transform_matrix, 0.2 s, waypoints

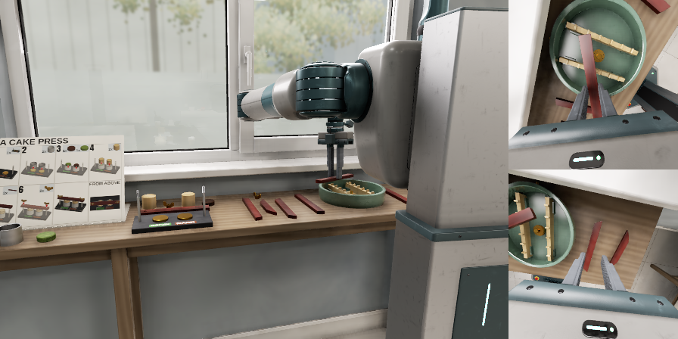R 565 -265 137, 0 0 -100, 14 -99 0, 39. L 555 5 101, -11 -1 -99, -80 -59 9, 24. Base. Camera -671 491 401, 97 -14 -21, -14 -99 0
right matrix: 0.990 0.144 0.001 0.565 0.144 -0.990 -0.001 -0.265 0.001 0.001 -1.000 0.137; gripper: 0.039
left matrix: 0.592 -0.799 -0.106 0.555 -0.804 -0.594 -0.008 0.005 -0.056 0.090 -0.994 0.101; gripper: 0.024
base: 0.000 0.000 0.000

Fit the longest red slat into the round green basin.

right matrix: 0.990 0.144 0.001 0.565 0.144 -0.990 0.001 -0.265 0.001 -0.001 -1.000 0.137
left matrix: 0.288 -0.948 -0.136 0.566 -0.957 -0.289 -0.015 -0.049 -0.025 0.135 -0.991 0.096; gripper: 0.000
